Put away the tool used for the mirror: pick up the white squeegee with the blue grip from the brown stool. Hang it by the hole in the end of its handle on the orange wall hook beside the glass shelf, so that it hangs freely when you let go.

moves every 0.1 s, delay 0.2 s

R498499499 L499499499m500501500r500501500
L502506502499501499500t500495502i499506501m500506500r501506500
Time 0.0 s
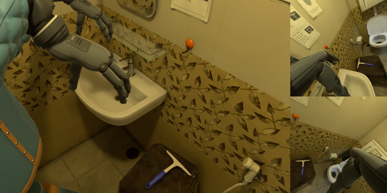C544 R478580337500600500600500492096t517487622i529606624m506607625r482607621e446550263 L455600435500600500400500508096t517513622i529394623m506393625r482393621e382602471

L506517507496502497500t500489502i499511501m500512500r501512500
R499498499 L511531509493504495500i499511501m500512500r501512500
L515542509491507492500t500489500i499512500m500512500r501512500
L516547505490509490500t500490500i499512500m500512500r501512500
L516547499490509488500t500490500i499511500m500512500r501512500e475529485
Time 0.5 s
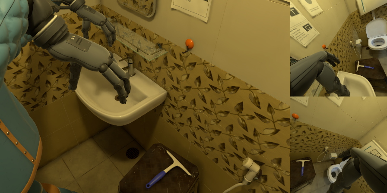C544 R478580337500600500600500492096t517487622i529606624m506607625r482607621e446550263 L458608437503600494401504512082t517503624i528405625m506404625r483404621e377608469

L515546493491509486500t500489500i500505500m500510500r501506500
L515545487493510485500t500491500i500505500m500505500r500505500
L515544482496510484500t500498500m500501500r500503500
L516544477499509484500t501485498i499512499m500506499
L517542473502508484500t500498500i500502500m500501500
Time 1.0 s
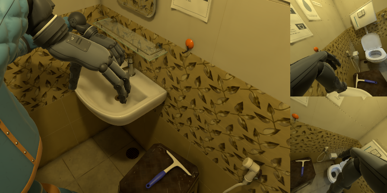C544 R478580337500600500600500492096t517487622i529606624m506607625r482607621e446550263 L469636435524593474409531528050t517487624i527419625m506420625r484419621e365625460

L518541471504508484500t500488498i500506499m500504499r500501500
L519540470507507485500t499505500i500496500m500498500
L520539469509505487500
L521538468511505489500
L522537468513504491500i500498500
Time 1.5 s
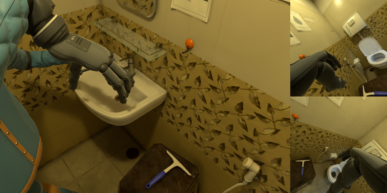C544 R478580337500600500600500492096t517487622i529606624m506607625r482607621e446550263 L480660420545586476426552543039t517480623i526425624m506423624r485421621e366639451

L523537468514503493500
L523537468515503495500
L524537469516502497500e527528468
L525537470516501499500e529529462
L526537470516501502500e532525460
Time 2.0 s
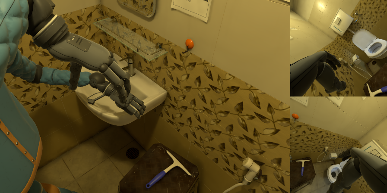C544 R478580337500600500600500492096t517487622i529606624m506607625r482607621e446550263 L493681404555583493436547561046t516484623i526422624m506422624r485421621e377652442

L527538472516501505500e535521460
L527538473515501507500e538516460
L525539474514500510500
L524540476513500512500
L523541478512500514500
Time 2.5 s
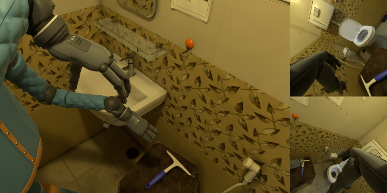C544 R478580337500600500600500492096t517487622i529606624m506607625r482607621e446550263 L506701392550586515435526571046t516484623i526422624m506422624r485421621e394664421

L520541480510500515500
L515542481508500515500e549486476
L509538486507499514500e546481485
L505529492505499511500e537483486
L501518496502499507500
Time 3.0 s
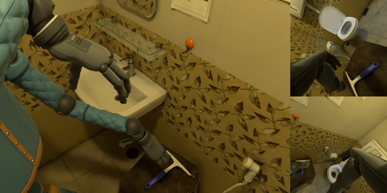C544 R478580337500600500600500492096t517487622i529606624m506607625r482607621e446550263 L518728380523591534433490574046t516484623i526422624m506422624r485421621e419662403

R498499499 L499507498
L498500499
hold
hold
hold
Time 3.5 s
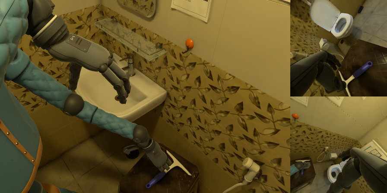C544 R478580337500600500600500492096t517487622i529606624m506607625r482607621e446550263 L519735378515592537433482572046t516484623i526422624m506422624r485421621e429658399

hold
L498496500
hold
hold
L499499499
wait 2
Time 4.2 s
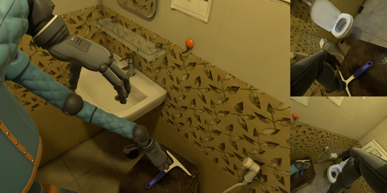C544 R478580337500600500600500492096t517487622i529606624m506607625r482607621e446550263 L518734379515592537433482572046t516484623i526422624m506422624r485421621e428658400

R499503499e501504499 L499503500e503503500
R499511499e501510499 L498511500e504510501
R500519499e502516498 L498519500e504517501
R500524499e504519498 L499523499500500501500e505519500
R499524499e504520499 L500523500e505521500
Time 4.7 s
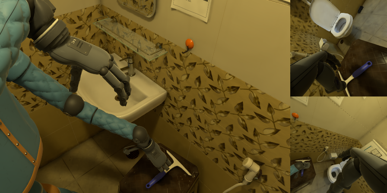C544 R478582337500600500600500492096t517487622i529606624m506607625r482607621e446552263 L518737379515592537433482572046t516484623i526422624m506422624r485421621e429660400

R498521499e504520499 L500520500e503522502
R498518500e504520500 L499518500e501523503
R498519500e505520500 L498519500e501523503
R498519500e505520500 L499518500e501523503
R498519499e505520499 L499518499e502523503
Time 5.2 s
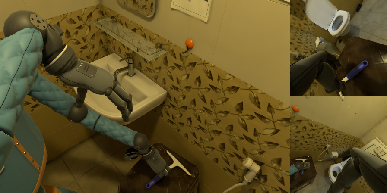C544 R478595337500600500600500492096t517487622i529606624m506607625r482607621e448562262 L518750378514592537434481572046t516484623i526422624m506422624r485421621e430672401

R498516499e504519500 L499515499e501523505
R498509499e503515500 L500509500e500520507
R497502499e501507500 L500501500500500499500e501510504
hold
hold
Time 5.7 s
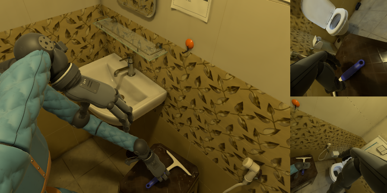C544 R478605337500600500600500492096t517487622i529606624m506607625r482607621e450572262 L518760378514592537434481572046t516484623i526422624m506422624r485421621e429685404

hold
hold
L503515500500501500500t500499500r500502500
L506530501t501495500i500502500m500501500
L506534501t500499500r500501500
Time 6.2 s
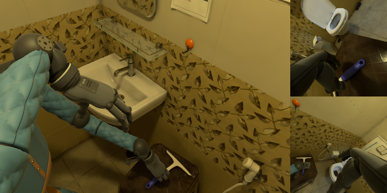C544 R478605337500600500600500492096t517487622i529606624m506607625r482607621e450572262 L518759378515592537433482572046t516484623i526422624m506422624r485421621e429685404

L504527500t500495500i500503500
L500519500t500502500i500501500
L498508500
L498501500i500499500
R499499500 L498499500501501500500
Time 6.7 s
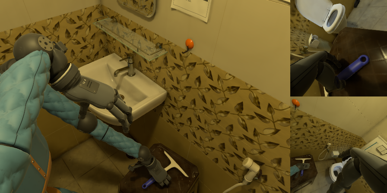C544 R478605337500600500600500492096t517487622i529606624m506607625r482607621e450572262 L521775379515592537434481573041t517481623i526424624m506422624r485423621e440679394

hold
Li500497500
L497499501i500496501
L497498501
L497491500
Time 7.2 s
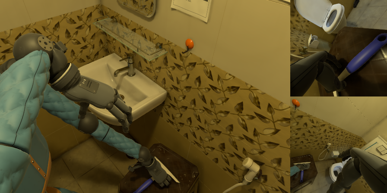C544 R478605337500600500600500492096t517487622i529606624m506607625r482607621e450572262 L521776379515592537435481573043t517484623i526425624m506422624r485423621e441679393

L495484498
L492478497i500499500
L487476494i500501499
L482480491
L478488488i500501500
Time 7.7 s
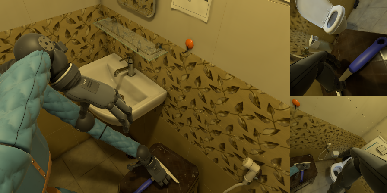C544 R478605337500600500600500492096t517487622i529606623m506607625r482607621e450572262 L520770378515592537435481573045t517484623i526422625m506422624r485423621e434683399

L477499487
L478508488
L482517490
L488521492500499500500
L493519496
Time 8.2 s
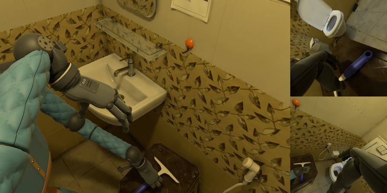C544 R478605337500600500600500492096t517487622i529606624m506607625r482607621e450572262 L509767372515592537435481573044t517484623i526423625m506422624r485423621e423689402

L497512498
L498505500
L499501500
hold
hold
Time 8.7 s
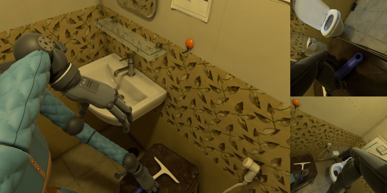C544 R478605337500600500600500492096t517487622i529606624m506607625r482607621e450572262 L506775370515592537434481573044t517484623i526423625m506422624r485423621e422689398

L493500497
L488500494501499501500
L490500495
hold
hold
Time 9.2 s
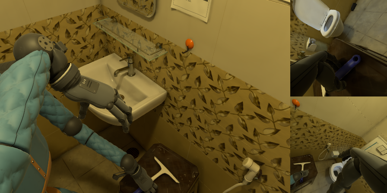C544 R478605337500600500600500492096t517487622i529606624m506607625r482607621e450572262 L503775368514592538433481572044t517484623i526424625m506422624r485423621e420690397

L498501499t500497500i500502500m500502500r500503500
L498502499t500495500i500505500m500504500r500505500
L498503500m500504500r500505500
L498503501t500496500i500504500m500504500r500505500
L497504501t500497500i500504500m500504500r500505500
Lt500497500i500504500m500504500r500505500
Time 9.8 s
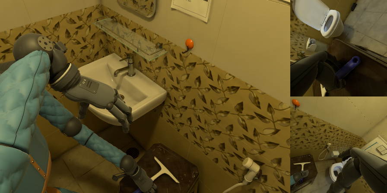C544 R478605337500600500600500492096t517487622i529606624m506607625r482607621e450572262 L504776368515592537433481572035t517479623i526428624m506426624r485428621e420690397

L497504502t500497500i500504500m500504500r500505500
Lt500496500i500503500m500504500r500505500
Lt500499500i500503500m500504500r500505500
Lt500502500i500502501m500504500r500505500
Li500497501m500504500r501506500
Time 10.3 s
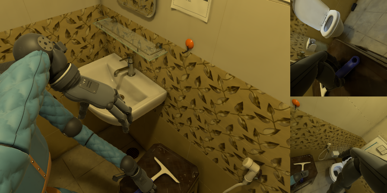C544 R478605337500600500600500492096t517487622i529606624m506607625r482607621e450572262 L504776367515592537433482572025t517475623i525435624m506433624r486436621e421690396

Lm500504500r500500499
Lm500504500
Lt500498500i500498501m500499500r500501500
L497501503t501483496i499506498m500503498r500501500
L497490505501499501500t503467489i499515495m500508496r500503499
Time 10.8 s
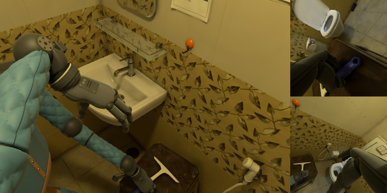C544 R478605337500600500600500492096t517487622i529606624m506607625r482607621e450572262 L504776367515592537433481572026t517479624i525436624m506437625r486438620e421690396

L499476507500497500500t505460483i498521492m500513495r501507498
L505459506497492499500t504465486i498519493r500506498e495499521
L508449506495488500500t503472490i499516494m500512495r500504499e498497521
L510447506493485500500t504468487i499518493m500513494r500505498
L511450508492483499500t504463484i498520492m500514494
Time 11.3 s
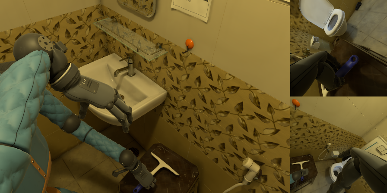C544 R478605337500600500600500492096t517487622i529606624m506607625r482607621e450572262 L504764370512593536428483567020t517473623i525437624m506437625r486441621e418691402

L512453509493483499500t505462483i498521492
L512455509494483499500
L512457509494483498500
L511460509493483497500i498521491
L510462510493483497500
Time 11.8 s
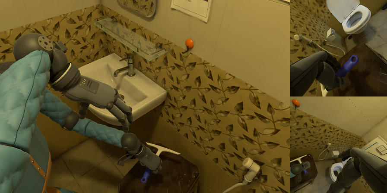C544 R478605337500600500600500492096t517487622i529606624m506607625r482607621e450572262 L510739375504597525410492543019t517473623i525437624m506437624r486441620e417690405

L510463511494483497500e510496499
L510464510495483497500e512494505
L509465510495483497500
L508467510494484496500
L507468510494484495500t504465485i498520492e509497499
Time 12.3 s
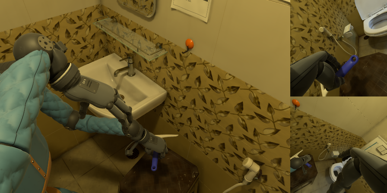C544 R478605337500600500600500492096t517487622i529606624m506607625r482607621e450572262 L516719380503599514401501512019t517473623i525437624m506437624r486441620e420689405

L507469510494483495500t502471490i499516494m500511495r500504499e511495505
L507470511495483495500
L506472511495484495500t503467487i499518493m500513494
L506472510495484494500t502472491i499514495m500511496e509496498
L506473510495484494500e510494504
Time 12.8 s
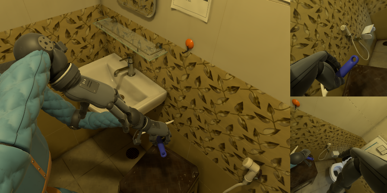C544 R478605337500600500600500492096t517487622i529606624m506607625r482607621e450572262 L521703386509599504403510480020t517474623i525438624m506437624r486441621e425687405

L505474511495484494500t503470489i499515494m500511495e509495500
L504475510494484493500t503471490e507498494
L504476509494484492500t502472490i499514495e508497498
L504477509495484492500e509495504
L504477510495485492500t503470489i499515494e508495500
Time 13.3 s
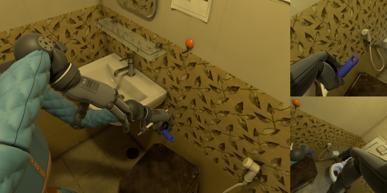C544 R478605337500600500600500492096t517487622i529606624m506607625r482607621e450572262 L525689392521598497415517450020t517474623i525438624m506437624r486441621e429686403

L503478510495485492500t503466486i499517493m500512494r500504499e507497493
L502478510495485492500t503467487e508496498
L502479509495485491500t502472490i499514495m500511495e508495504
L502480510495485490500t502470489i499515494e507496500
L502481510495485490500t503466487i499517494m500512495r500505498e506497493
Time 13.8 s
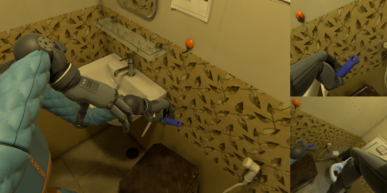C544 R478605337500600500600500492096t517487622i529606624m506607625r482607621e450572262 L527678397537593496437522426020t517474623i525438624m506437624r486442621e432684403

L502482509495485490500t504463484i498519492m500513494e506497492
L502482509495486490500t503469488i499516494m500511495e507495501
L501483509496486490500t502470489i499515494r500504499e508494504
L501483510496486490500t503467487i499517494m500512495
L501484509495486489500
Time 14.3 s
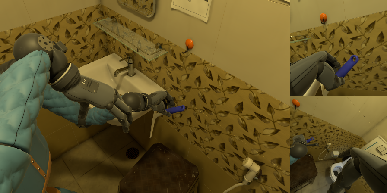C544 R478605337500600500600500492096t517487622i529606624m506607625r482607621e450572262 L530668403555584500464524410020t517474623i525438624m506437624r486442621e435682403

L501484509495486489500t502472490i499514495m500511495r500503499e506497495
L501485509496487489500e507494505
L500486510496487488500e507495504
L500486511496486488500e506497497
L501486510496487488500
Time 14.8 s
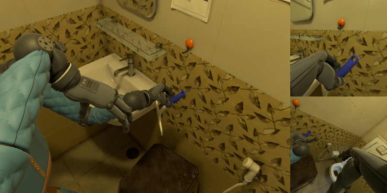C544 R478605337500600500600500492096t517487622i529606623m506607625r482607621e450572262 L531660409570571510494520402020t517474623i525438624m506437625r486442621e438680402

L501487509496487488500
L500489510496487487500
L500489511497487487500
L500489512497488487500
L500489512497488487500
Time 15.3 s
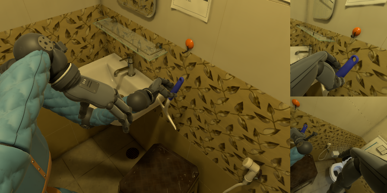C544 R478605337500600500600500492096t517487622i529606624m506607625r482607621e450572262 L532653416580554524522510403020t517474623i525438624m506437625r486442621e441679399

L500491512497488487500
L500493512497488487500
L500495511497490489500
L500496509498493492500
L499497505
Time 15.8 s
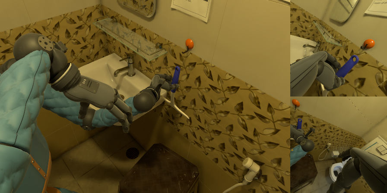C544 R478605337500600500600500492096t517487622i529606624m506607625r482607621e450572262 L533649422584538539542498410020t517474623i525438624m506437625r486442621e443677396

L499497501500499499500
hold
hold
L498499499
hold
L499495504
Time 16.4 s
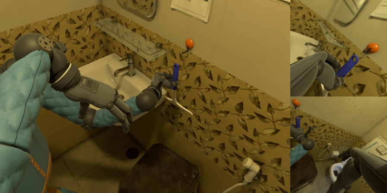C544 R478605337500600500600500492096t517487622i529606624m506607625r482607621e450572262 L534648425584532544548493413020t517474623i525438624m506437625r486442621e444676396

L500488511501500501500e506493510
L501483517502500503500
L502481520503500504500
L504483518503500504500
L505487514
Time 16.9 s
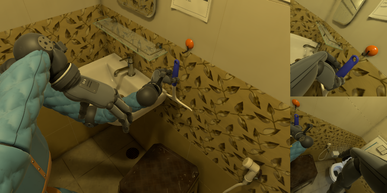C544 R478605337500600500600500492096t517487622i529606624m506607625r482607621e450572262 L534644430583533544548496413020t517474623i525438624m506437625r486442621e446674399

L504491509501500501500
hold
hold
hold
hold
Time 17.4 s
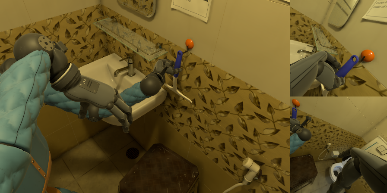C544 R478605337500600500600500492096t517487622i529606624m506607625r482607621e450572262 L536639437582536545548500412020t517474623i525438624m506437625r486442621e449671402

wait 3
L500498499
L503498500t501473491
L504497502
L505498504
L505499505
L504500504
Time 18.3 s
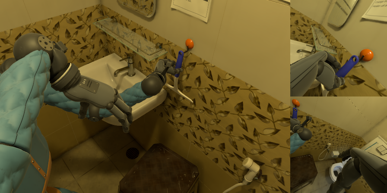C544 R478605337500600500600500492096t517487622i529606623m506607625r482607621e450572262 L538639437582536545548500412020t517474623i525438624m506437625r486442621e450670402

L503500504
L503500503
L503499503
L502500502
L501500501
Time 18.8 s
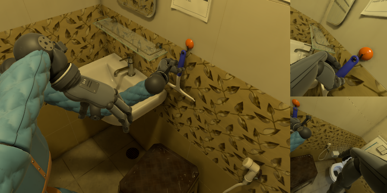C544 R478605337500600500600500492096t517487622i529606624m506607625r482607621e450572262 L540640440582536545548500412020t517474623i525438624m506437624r486441621e451669403

L500500500
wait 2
Lt501479494i499510497m500508497
Lt500493499i500504499m500503499r500501500
Lt500501500i500499500m500499500r500499500
Lt500501500i500499500m500499500r500498500
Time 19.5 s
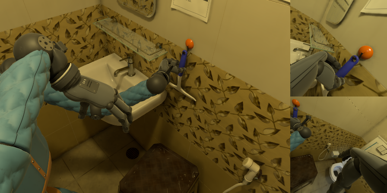C544 R478605337500600500600500492096t517487622i529606624m506607625r482607621e450572262 L542641441582536545548500412020t517474623i525438624m506437624r486442621e451668403

Lt500501500i500498500m500498500r500497500
Lt500501500i500498500m500498500r500497500
Lt500504500i501494500m500493500r499493500
Lt500509499i501488500m500488499r499487500
Lt500507500m500489500
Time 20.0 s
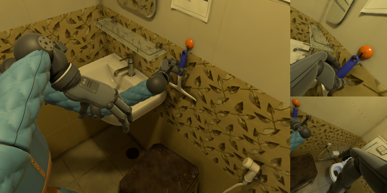C544 R478605337500600500600500492096t517487622i529606624m506607625r482607621e450572262 L542641441582536545548500412026t517477624i525435624m506434625r486438621e451668403

Lr499490500
Li500497500m500498500
hold
L497498498
L490497494
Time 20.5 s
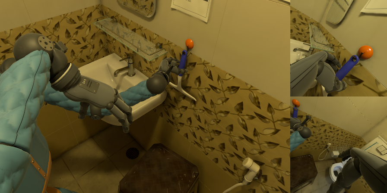C544 R478605337500600500600500492096t517487622i529606624m506607625r482607621e450572262 L542641441582536545548500412046t517485624i526423624m506422625r485423621e451668403

L482495488
L473492481e491510497
L466490476
L462490474
L461490473
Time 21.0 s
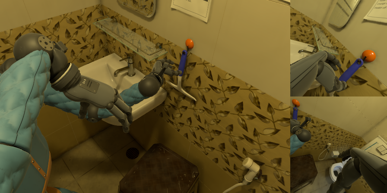C544 R478605337500600500600500492096t517487622i529606624m506607625r482607621e450572262 L533639435582536545548500412046t517485624i526422624m506422624r485422621e448672402

L465491476
L473493481e495505495
L485495489
L494497496
hold
